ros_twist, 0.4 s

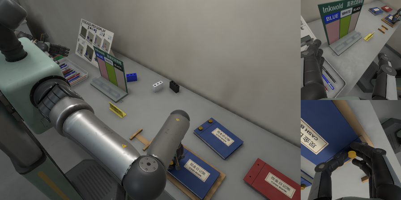R 339 -476 56, 0 0 -100, -86 51 0, 16, tips 0 -15 144, 23 9 144, 0 19 147, -23 9 144. L 300 398 262, 54 -66 -51, -71 -69 13, 126, tips 0 76 145, 23 -74 147, 0 -74 147, -23 -74 147. Base. Camera -13 -738 900, 47 52 -71, 72 -70 -4

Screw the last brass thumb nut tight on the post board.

right_twist: {linear: {x: 0.000, y: 0.001, z: 0.001}, angular: {x: -0.01, y: 0.01, z: -2.20}}
right_gripper: {position: 0.002}
right_thumb: {thumb_x: 0.000, thumb_y: -0.007, thumb_z: 0.003}
right_index: {index_x: 0.000, index_y: 0.003, index_z: 0.001}
right_middle: {middle_x: 0.000, middle_y: 0.002, middle_z: 0.000}
right_ring: {ring_x: 0.000, ring_y: 0.003, ring_z: 0.001}
left_twist: {linear: {x: -0.001, y: 0.000, z: 0.000}, angular: {x: 0.00, y: 0.00, z: 0.00}}
left_gripper: {position: 0.126}
left_thumb: {thumb_x: 0.000, thumb_y: 0.000, thumb_z: 0.000}
left_index: {index_x: 0.000, index_y: 0.000, index_z: 0.000}
left_middle: {middle_x: 0.000, middle_y: 0.000, middle_z: 0.000}
left_ring: {ring_x: 0.000, ring_y: 0.000, ring_z: 0.000}
cmd_vel: {linear: {x: 0.000, y: 0.000}, angular: {z: 0.000}}
